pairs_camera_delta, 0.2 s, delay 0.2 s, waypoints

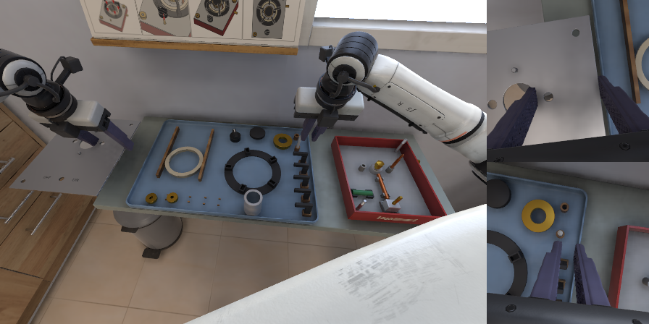R 179 -72 583, 3 35 94, 100 6 -5, 18. L -351 -49 577, 3 35 94, 100 8 -6, 81. Base. Head -20 52. Camera 514, 0 -62 -79

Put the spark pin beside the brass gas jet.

R: position x=-14 y=+0 z=+12 rotation rx=+0.2 ry=-0.2 rz=+0.0 | L: position x=+0 y=-1 z=-2 rotation rx=+0.2 ry=-0.1 rz=+0.0 grip=-10 | base forward=-1 left=+0 turn_left=+0.0 | head pan=+0.0 tilt=-0.1
